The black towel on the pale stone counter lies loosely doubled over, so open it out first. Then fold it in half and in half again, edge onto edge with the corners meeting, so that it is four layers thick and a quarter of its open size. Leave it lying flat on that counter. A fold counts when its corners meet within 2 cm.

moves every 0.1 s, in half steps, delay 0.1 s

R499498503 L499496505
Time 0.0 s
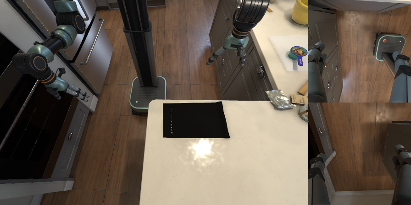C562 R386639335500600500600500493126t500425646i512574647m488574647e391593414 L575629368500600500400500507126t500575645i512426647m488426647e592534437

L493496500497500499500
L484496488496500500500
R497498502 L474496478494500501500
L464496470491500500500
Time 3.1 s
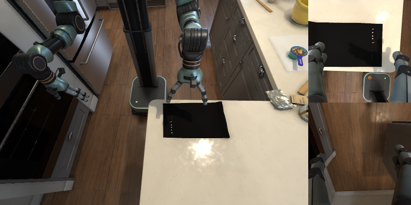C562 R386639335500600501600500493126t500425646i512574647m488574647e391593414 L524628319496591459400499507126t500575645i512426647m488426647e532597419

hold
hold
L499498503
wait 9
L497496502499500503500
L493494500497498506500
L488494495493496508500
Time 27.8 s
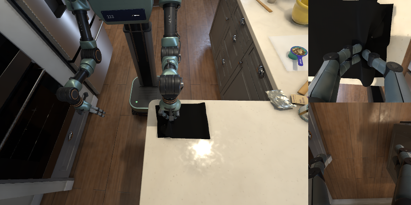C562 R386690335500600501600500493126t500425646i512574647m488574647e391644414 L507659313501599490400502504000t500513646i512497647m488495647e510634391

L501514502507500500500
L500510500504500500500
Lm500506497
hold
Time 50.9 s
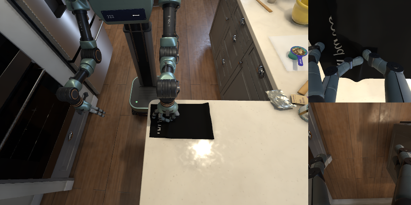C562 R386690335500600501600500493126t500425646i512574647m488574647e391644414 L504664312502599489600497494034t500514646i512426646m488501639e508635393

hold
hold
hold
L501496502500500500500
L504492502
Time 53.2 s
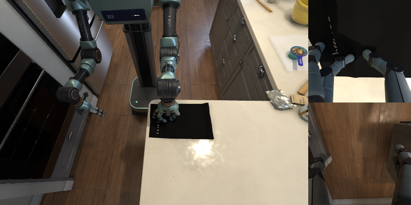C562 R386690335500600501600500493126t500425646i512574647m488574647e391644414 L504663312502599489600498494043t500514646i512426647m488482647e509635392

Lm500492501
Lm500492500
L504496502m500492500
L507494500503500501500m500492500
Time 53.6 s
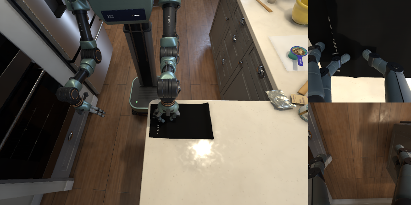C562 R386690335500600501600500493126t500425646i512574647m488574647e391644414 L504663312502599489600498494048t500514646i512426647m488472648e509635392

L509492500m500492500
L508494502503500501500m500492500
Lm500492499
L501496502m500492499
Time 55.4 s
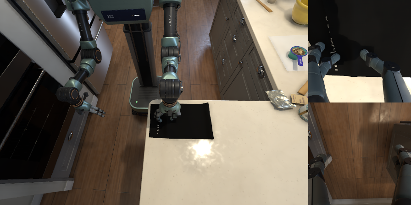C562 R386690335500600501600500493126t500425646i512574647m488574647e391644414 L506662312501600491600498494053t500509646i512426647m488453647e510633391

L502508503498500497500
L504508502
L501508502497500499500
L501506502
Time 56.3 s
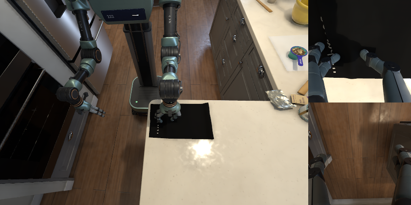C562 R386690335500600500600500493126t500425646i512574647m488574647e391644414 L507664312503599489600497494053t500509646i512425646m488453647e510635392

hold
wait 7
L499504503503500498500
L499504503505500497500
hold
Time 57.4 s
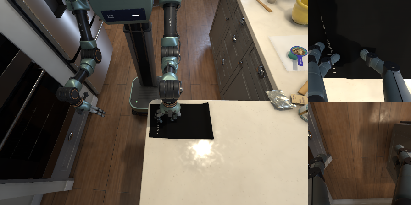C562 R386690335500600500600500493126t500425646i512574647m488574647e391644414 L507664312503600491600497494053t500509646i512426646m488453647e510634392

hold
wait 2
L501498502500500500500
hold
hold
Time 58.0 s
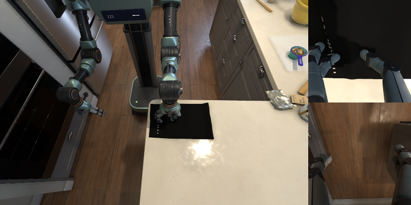C562 R386690335500600501600500493126t500425646i512574647m488574647e391644414 L507664312502600491600497494053t500509646i512426647m488453647e510634391

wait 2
Lm500503500
Lm500512500
Lm500507502
Lm500506502
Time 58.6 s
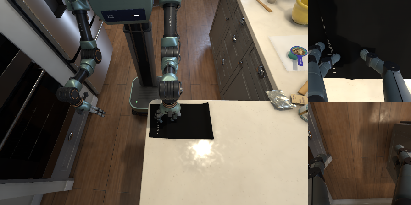C562 R386690335500600501600500493126t500425646i512574647m488574647e391644414 L507664312503600491600497494052t500509646i512426647m488455647e510634391

Lm500506502
Lm500508501
Lm500508501
L501502502m500509500
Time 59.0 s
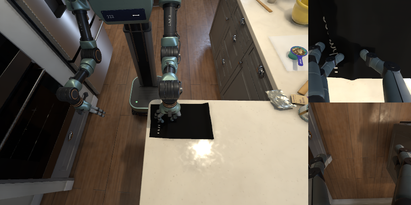C562 R386690335500600501600500493126t500425646i512574647m488574647e391644414 L506663312503600491600497494048t500509646i512426647m488462649e510634391

Lm500509500
Lm500509500
Lm500508500
Lm500508500
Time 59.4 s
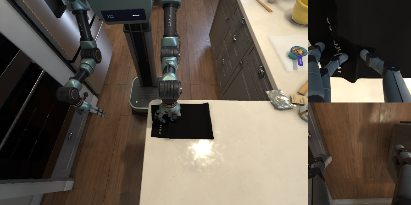C562 R386690335500600501600500493126t500425646i512574647m488574647e391644414 L506663312502600491600497494044t500509646i512426647m488470649e510634391

Lm500508500
Lm500508500
Lm500508499
Lm500509499
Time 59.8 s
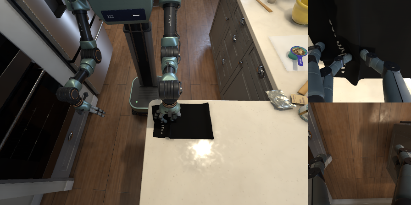C562 R386690335500600501600500493126t500425646i512574647m488574647e391644414 L506663312503600491600497494040t500509646i512426647m488478649e510634391

Lm500509499
Lm500509499
Lm500507498
hold
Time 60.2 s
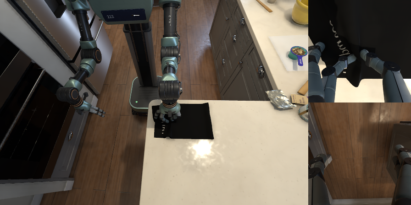C562 R386690335500600501600500493126t500425646i512574647m488574647e391644414 L506664312503600491600497494035t500509646i512426647m488487648e510634391

hold
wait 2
L501500502499500498500
L499498503495500496500
L499498505493500495500
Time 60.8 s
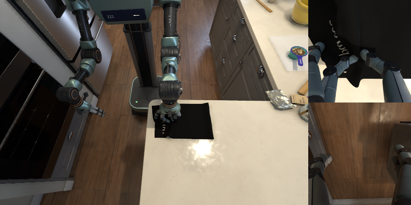C562 R386690335500600501600500493126t500425646i512574647m488574647e391644414 L507664312503600491600496494035t500509646i512425646m488490647e510634391

L500500504494500497500
L499502503496500498500
hold
hold
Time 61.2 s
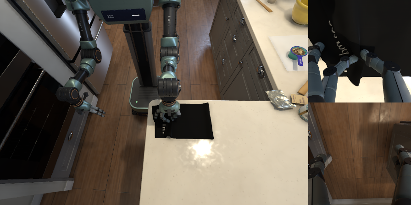C562 R386690335500600501600500493126t500425646i512574647m488574647e391644414 L507663312504599487600495495035t500510646i512425646m488490647e509636393

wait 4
Lt500507499m500495499
hold
Lt500507500
L499500503m500494500
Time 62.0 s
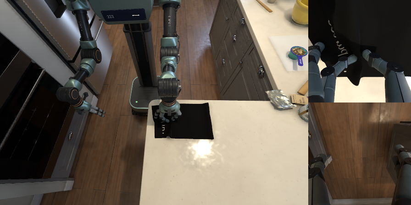C562 R386690335500600501600500493126t500425646i512574647m488574647e391644414 L507663312504599487600495494042t500515645i512425646m488487646e509636393

Lm500493500
Lm500493500
Lm500492500
Lm500492501
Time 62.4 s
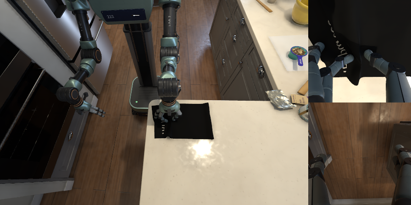C562 R386690335500600501600500493126t500425646i512574647m488574647e391644414 L507663312504599487600495494047t500517646i512425646m488480646e509636393

Lm500491501
Lm500492500
Lm500495500
hold
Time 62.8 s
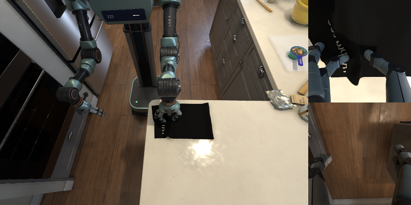C562 R386690335500600501600500493126t500425646i512574647m488574647e391644414 L507663312504599487600495495052t500517646i512425646m488472647e509636393

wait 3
L499502503
hold
L497502502
L494502501
L492502502
L492502502
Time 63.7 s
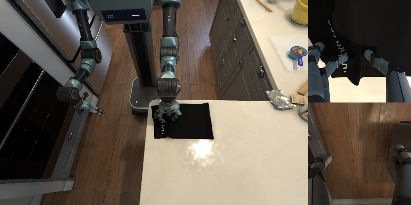C562 R386690335500600501600500493126t500425646i512574647m488574647e391644414 L506663312504599487600495494053t500517646i512425646m488469647e509635393

L494502501
L495502503
L495502503
L493502504
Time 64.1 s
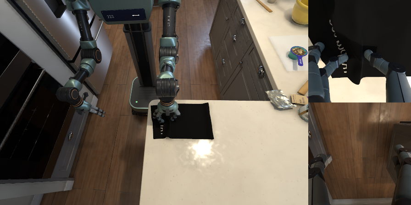C562 R386690335500600501600500493126t500425646i512574647m488574647e391644414 L505663312504599487600495494053t500517646i512425646m488469647e508635393

L495502503
hold
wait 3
Lt500509500
hold
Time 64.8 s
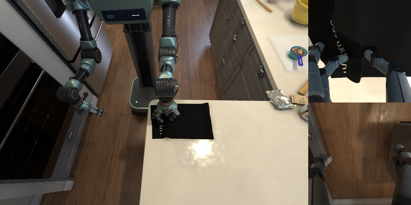C562 R386690335500600501600500493126t500425646i512574647m488574647e391644414 L504663313504599487600495494053t500517646i512425646m488469647e507636393

Lt500509500
Lt500509500
hold
hold
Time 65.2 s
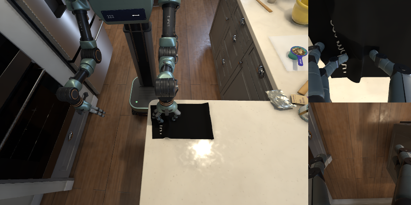C562 R386690335500600501600500493126t500425646i512574647m488574647e391644414 L504663313504599487600495494065t500529646i512425646m488469647e507636393

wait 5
L498504501
L496504500
L494502501
L493502500
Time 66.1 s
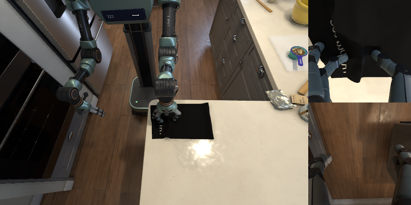C562 R386690335500600500600500493126t500425646i512574647m488574647e391644414 L504663312504599487600495494068t500532646i512425646m488469647e507635393

L493502500
L493502500
L493502500
L493502500
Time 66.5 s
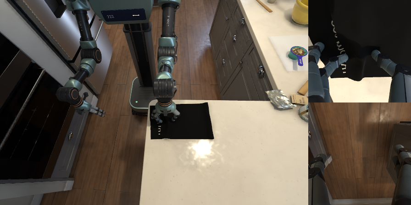C562 R386690335500600501600500493126t500425646i512574647m488574647e391644414 L502663312504599487600495494068t500532646i512425646m488469647e506635393

hold
hold
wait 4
L501496502
L501492502
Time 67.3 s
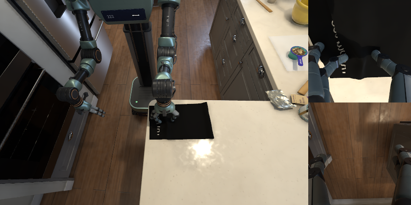C562 R386690335500600500600500493126t500425646i512574647m488574647e391644414 L501663312504599487600495494068t500532646i512425646m488469647e505635393

L505492501501500497500
L510492501502500499500
L515494503504498500500
L520496502504498500500
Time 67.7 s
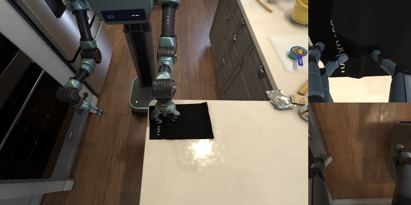C562 R386690335500600501600500493126t500425646i512574647m488574647e391644414 L502662312505599488600494494067t500532646i512426647m488469647e506634392

L519498501503498501500
L514498501503498501500
L509496500
hold
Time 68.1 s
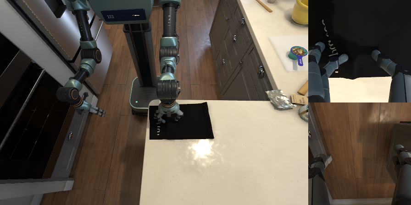C562 R386690335500600501600500493126t500425646i512574647m488574647e391644414 L506662312505599491600495496067t500532646i512426647m488469647e509633391

L499498503
hold
Lt500491500m500490500
Lt500493502
Lt500493502m500490500
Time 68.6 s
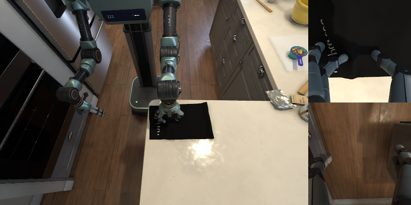C562 R386690335500600501600500493126t500425646i512574647m488574647e391644414 L507662311505599491600495496066t500531646i512426647m488468647e509633390

Lt500492501m500494500
Lt500490499
Lt500489498
Lt500491498
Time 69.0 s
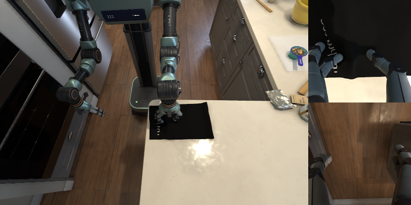C562 R386690335500600501600500493126t500425646i512574647m488574647e391644414 L507662311505599491600495496061t500520647i512426647m488458647e509633390

Lt500494499
hold
hold
hold
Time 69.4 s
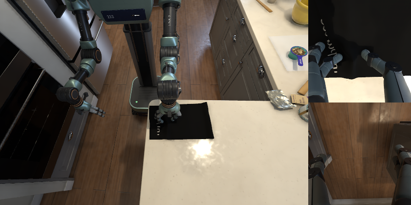C562 R386690335500600501600500493126t500425646i512574647m488574647e391644414 L507662311505599491600495496052t500511645i512426647m488458647e509633390

L501500502501500502500
L501504502
L501506502
L499508503501500502500
L499508503
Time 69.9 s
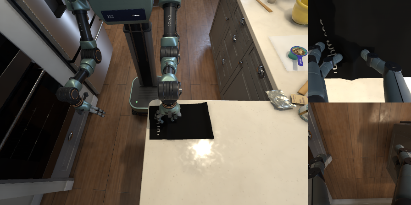C562 R386690335500600501600500493126t500425646i512574647m488574647e391644414 L507663311504600492600495496052t500511645i512426647m488458647e509633390

L501508502
hold
hold
hold
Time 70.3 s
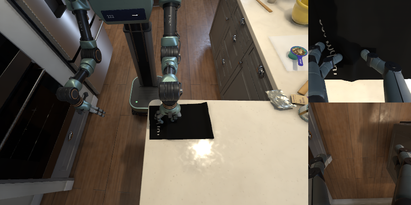C562 R386690336500600500600500493126t500425646i512574647m488574647e391644414 L507664311503600492600497496052t500511645i512426647m488458646e510633390

L501508502
hold
L502506503
hold
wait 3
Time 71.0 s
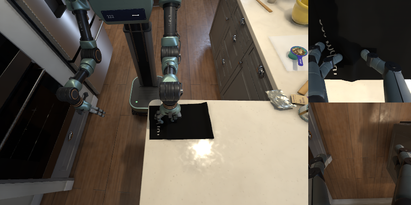C562 R386690335500600500600500493126t500425646i512574647m488574647e391644414 L507664311502600492600498496052t500511645i512426647m488458646e510633390

hold
hold
Lm500509500
hold
Lm500509500
Lm500508500
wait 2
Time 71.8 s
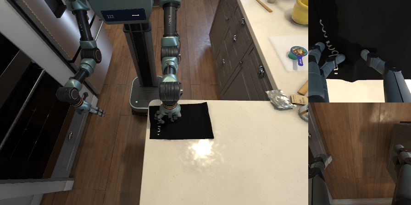C562 R386690335500600500600500493126t500425646i512574647m488574647e391644414 L506664311502600492600498496049t500511645i512426647m488464646e510633390

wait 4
Lm500507501
hold
hold
Lm500508500
